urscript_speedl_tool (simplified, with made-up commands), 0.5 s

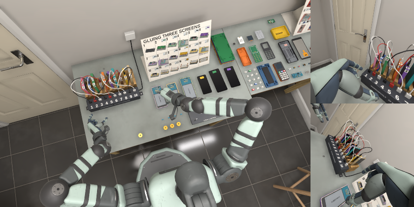R 60 1050 322, -20 97 12, -68 -23 69, 48, tips 13 -2 105, 13 80 105, 5 37 62, -8 34 55. L -277 1078 216, 20 59 78, 97 -3 -23, 48, tips 12 2 105, 13 -80 105, 6 -36 62, -8 -34 55. Base. Camera 1253, 2 96 26, 100 -2 0

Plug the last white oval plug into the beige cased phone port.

halt
